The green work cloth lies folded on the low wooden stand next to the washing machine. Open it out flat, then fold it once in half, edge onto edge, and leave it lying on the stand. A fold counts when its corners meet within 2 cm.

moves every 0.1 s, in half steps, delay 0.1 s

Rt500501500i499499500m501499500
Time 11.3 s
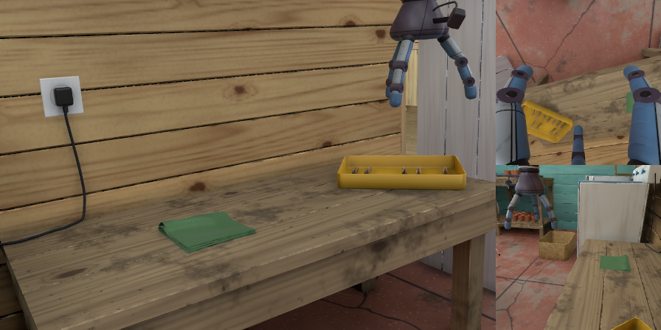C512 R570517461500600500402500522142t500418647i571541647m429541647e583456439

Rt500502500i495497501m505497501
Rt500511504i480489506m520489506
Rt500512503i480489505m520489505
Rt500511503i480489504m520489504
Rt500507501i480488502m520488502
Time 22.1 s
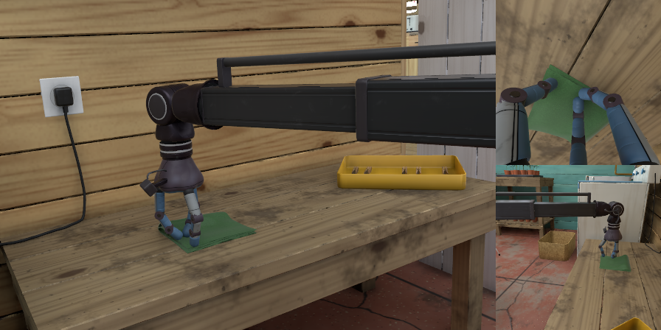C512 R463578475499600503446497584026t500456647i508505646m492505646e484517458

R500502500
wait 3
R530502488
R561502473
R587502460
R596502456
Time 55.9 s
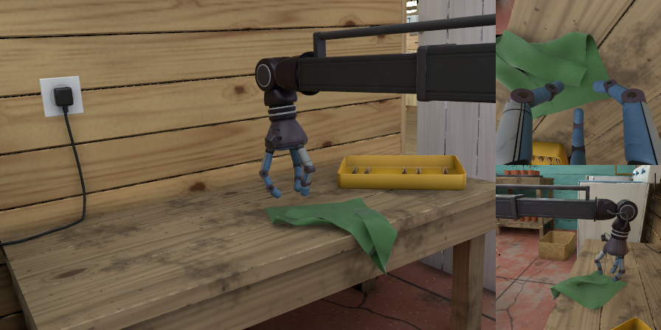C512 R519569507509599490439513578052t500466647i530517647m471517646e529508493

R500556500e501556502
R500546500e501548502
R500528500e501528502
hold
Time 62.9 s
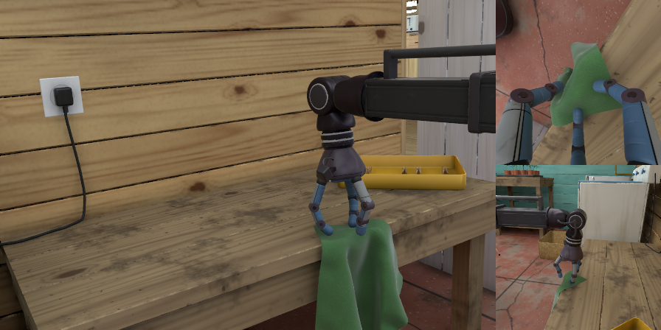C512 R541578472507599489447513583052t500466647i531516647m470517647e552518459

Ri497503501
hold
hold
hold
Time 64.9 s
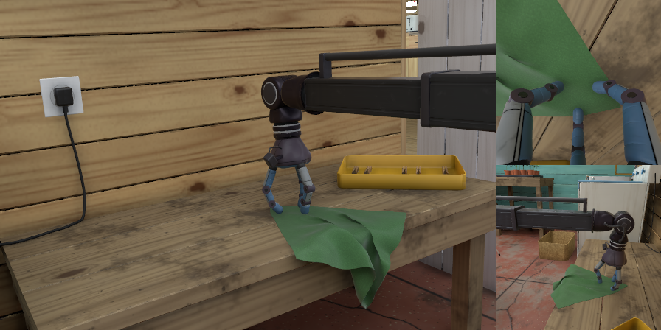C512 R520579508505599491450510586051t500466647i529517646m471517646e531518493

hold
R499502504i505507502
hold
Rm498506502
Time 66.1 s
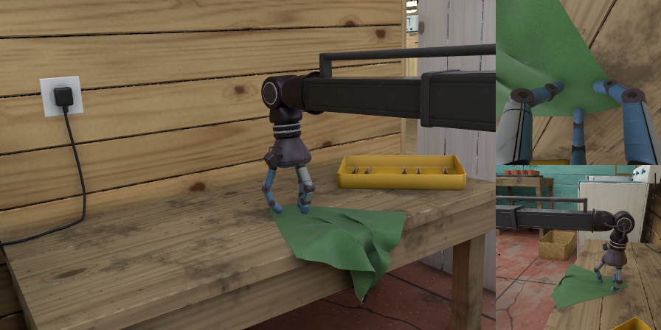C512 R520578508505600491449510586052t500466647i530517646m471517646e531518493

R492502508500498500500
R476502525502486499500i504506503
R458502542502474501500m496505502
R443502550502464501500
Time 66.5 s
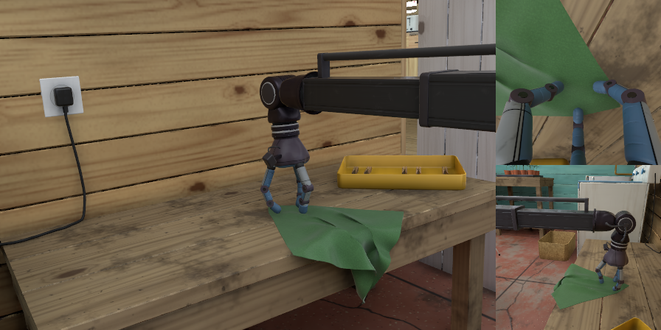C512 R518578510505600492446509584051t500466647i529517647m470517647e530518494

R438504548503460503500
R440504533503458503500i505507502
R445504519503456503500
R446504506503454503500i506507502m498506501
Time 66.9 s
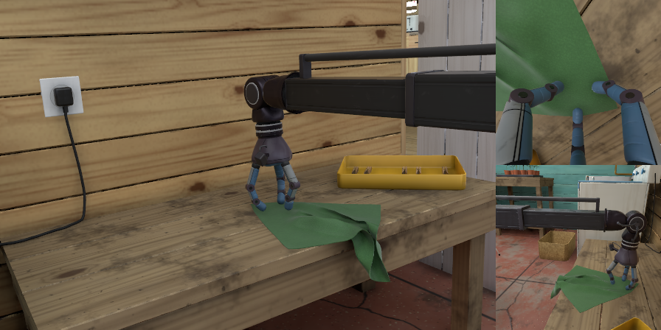C512 R509579517505600495429507570051t500466647i528517647m469516647e522518500

R445504496503454503500
R443504486503454503500i508506502
R446502483501460504500m500506501
R461502486501472502500i509505502
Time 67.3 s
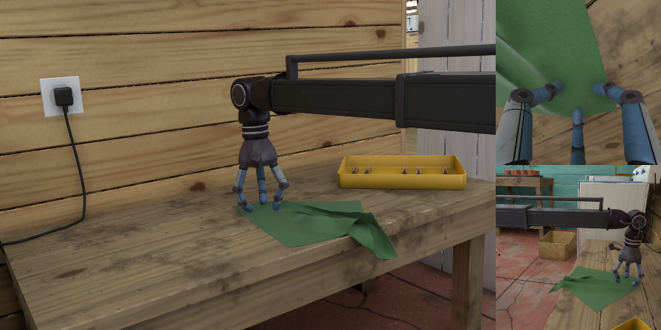C512 R501579517503600499414503550052t500466647i527519647m468517647e515518498

Ri510504502m501505501
Ri509503502m501504501
Ri509502502m502503501
R496502499498498499500
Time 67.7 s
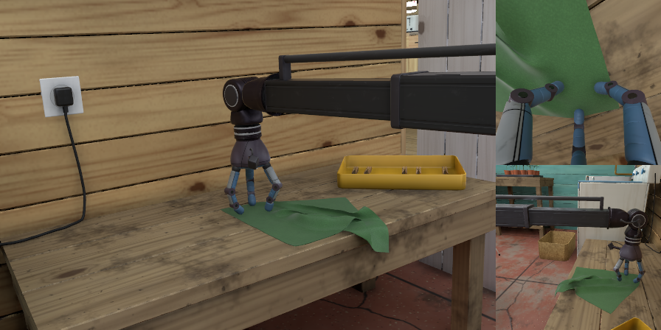C512 R498579515502600500410502543054t500466647i529520647m469520647e512517496

Ri508501501m502502500
Ri507501501m501501500
Ri506500501m501501500
hold
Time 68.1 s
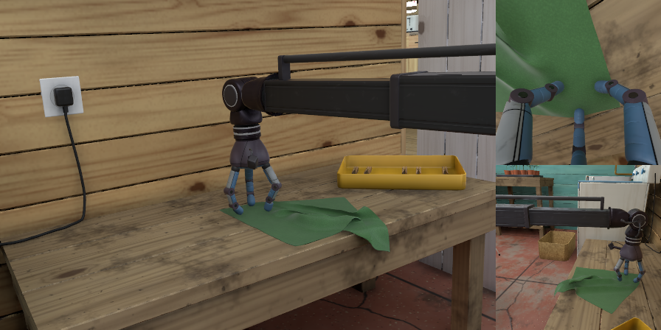C512 R497579516502600499409502542054t500466647i531519647m470519647e511517497

Rm501500500
Ri505500501
R499494498i504499502m501500500e498494499
R499480498m501499500e498478499
R499464498e498464499
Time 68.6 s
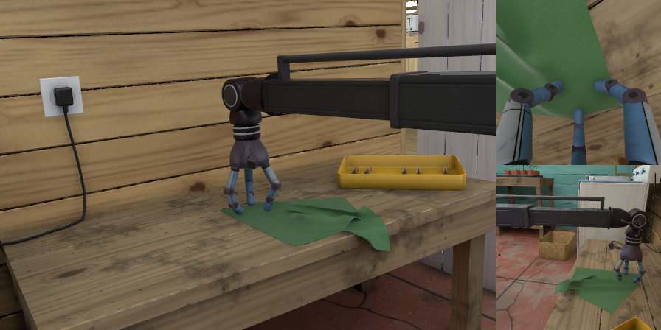C512 R497578515502600499409503542054t500466647i532518647m471519647e511517497

R499454498i499499500m500499500e498456499
R500462500i495499498m499499500e499462498
hold
Ri496500499
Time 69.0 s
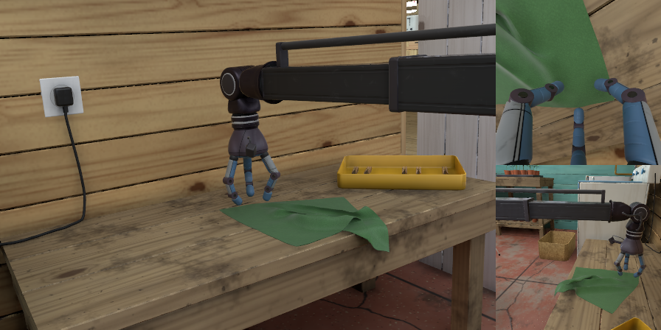C512 R497572515503600499409503542053t500466647i532517647m471518647e511511496

hold
Ri499500500
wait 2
Rt500498500i502501500m498501500
Rt500481503i516509503m484509503
Rt500455499i539523499m460523499
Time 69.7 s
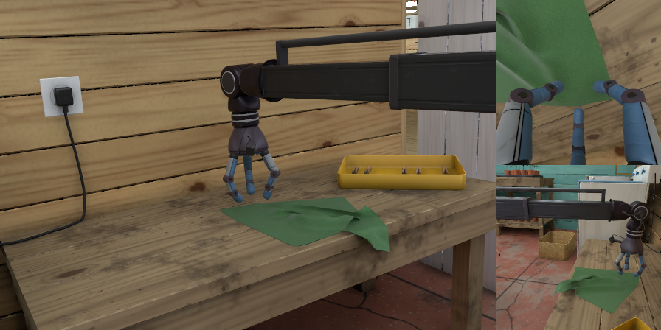C512 R497572515503600499409503542055t500465647i531518647m469518647e511510497

Rt500440488i552530489m448530489
Rt500446478i550529479m450528479
R500500500t500467481m468518481
Rt500485489
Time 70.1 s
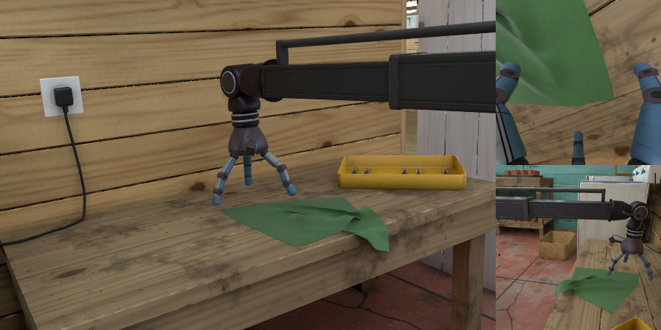C512 R497572515503600499409503542142t500402635i586550637m414549637e511510497

hold
Rt500495495i502501498
Rt500498497
R506500498500508500500t500499499
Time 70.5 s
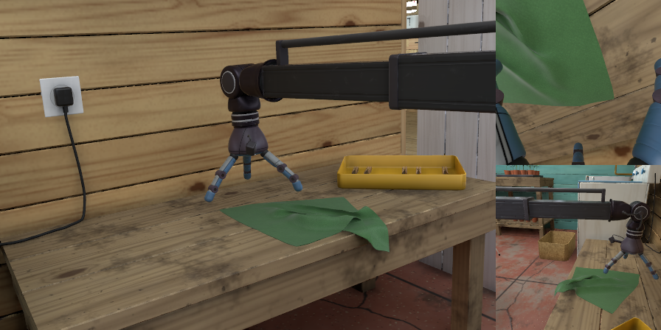C512 R497572515503600499409503542142t500392628i595555629m405555629e511510497

R519500493500530500500
R532500489500554500500
R541500485500568500500
R543500484500574500500
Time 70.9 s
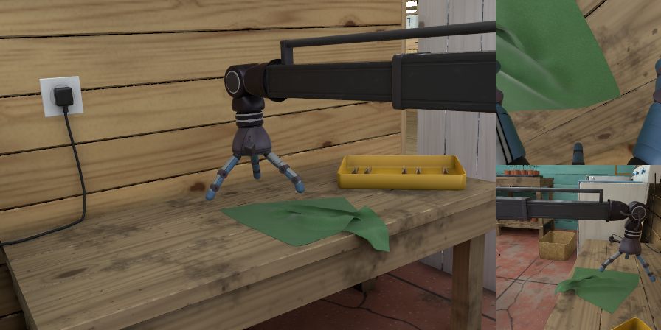C512 R500572514503600498419503558142t500391627i595555629m405555629e513510496

R545500484500574500500
R543500484500576500500
R543500484500576500500
R543500484500574500500
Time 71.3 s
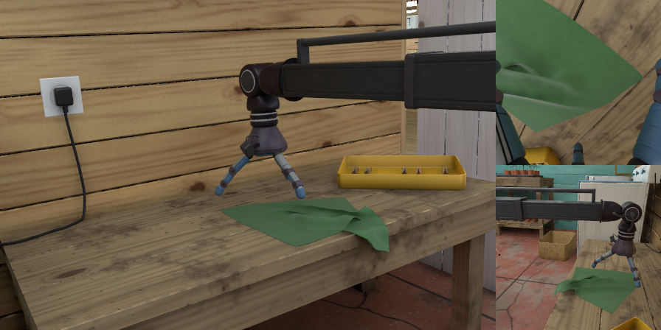C512 R507572511502600497450503587142t500391627i595555629m405555629e521510493

R543500484500574500500
R540500487500566500500
R527500491500544500500
hold
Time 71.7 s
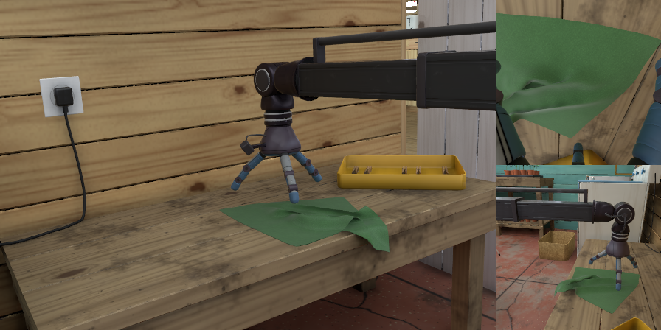C512 R514572509500600497489503599142t500391627i595555629m405555629e528510491

hold
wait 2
R500502500
R500514500e499514502
R500532500e499532502
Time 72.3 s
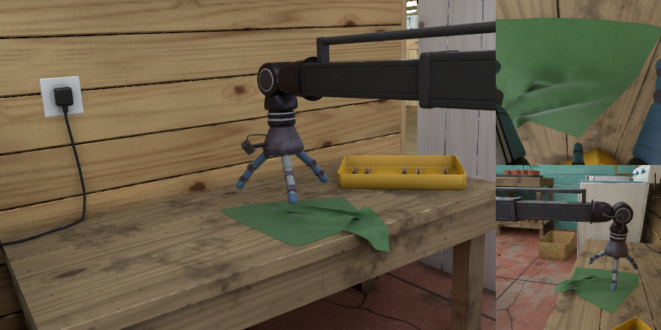C512 R515572508500600497494503600142t500391627i595555629m405555629e530510490

R500550500e499546502
R500558500e499556502
R500554500e499554502
R500540500e499540502
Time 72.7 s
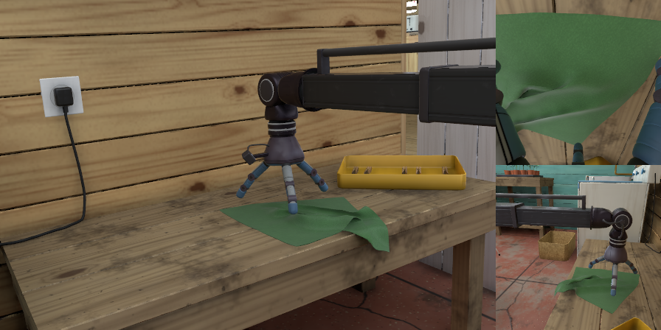C512 R515578508500600497494503600142t500391627i595555629m405555629e530517490

R500520500
hold
hold
hold
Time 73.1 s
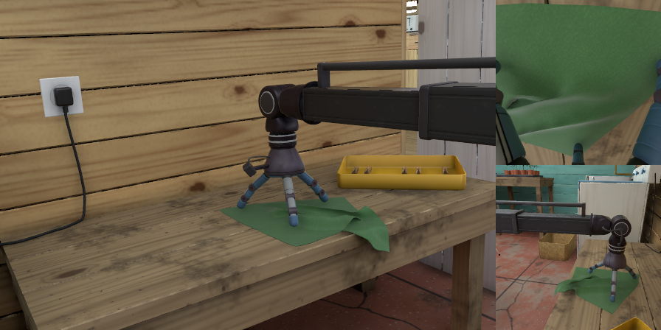C512 R515583508500600497494503600142t500391627i596555628m404555629e530522490

hold
R500502500
R500504500
hold
Rm501500500
hold
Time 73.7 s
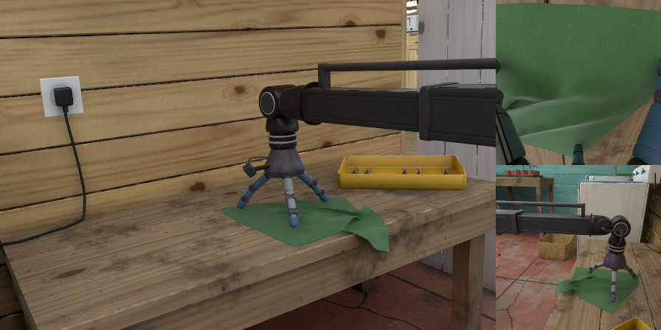C512 R515584508500600498494502600142t500391627i596555628m403556628e530522490

hold
hold
R516502473496490499500m501500500
R533502446496480499500
R547500421496472499500i498499502
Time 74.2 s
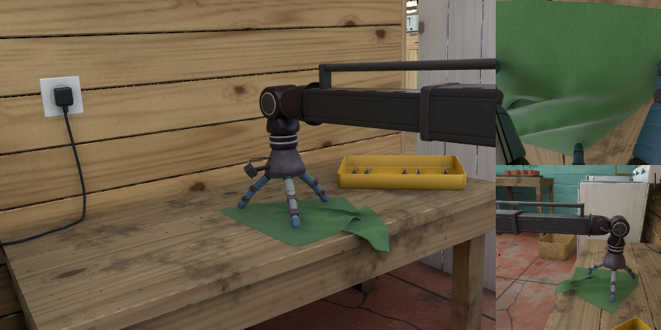C512 R516584507501600498491502600142t500391627i597556627m405556629e530522489

R551500414496470499500
R553500413496470499500
R553502413494470500500i497497503m498498499
R554502415494470500500
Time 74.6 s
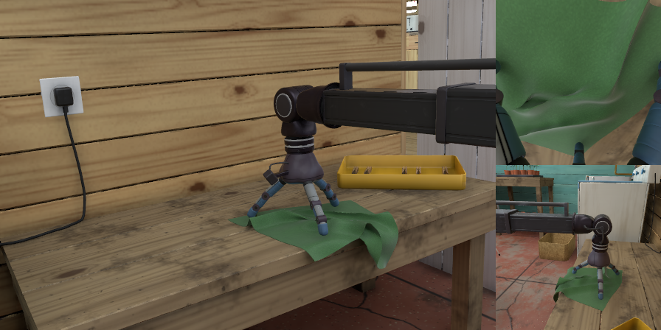C512 R524584494501600498475502597142t500391627i597557627m406556629e537522476

R552502416494468500500m497498499
R552500416493468498500i497496503m498498499
R551500418495470497500
R538500440495478497500i497496503
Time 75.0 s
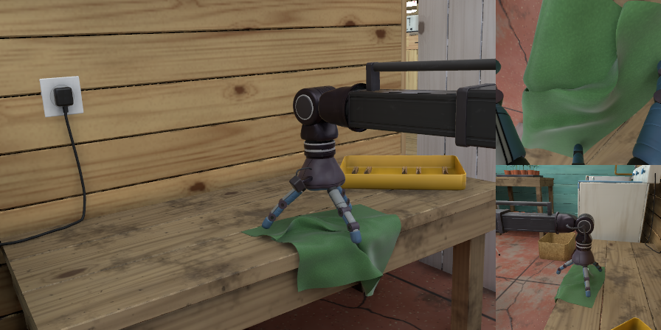C512 R532584480501600498458502591142t500391627i596556628m403555628e546522463

hold
hold
Ri499497502
R501502496
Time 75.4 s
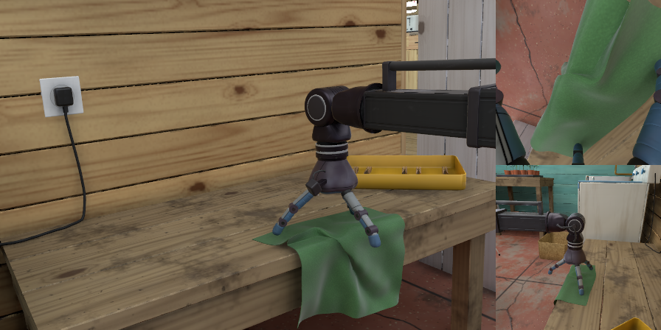C512 R536583475500600498451502587142t500391627i594555629m404555628e550522456

Ri500496502
Ri499496502m500499500
hold
hold
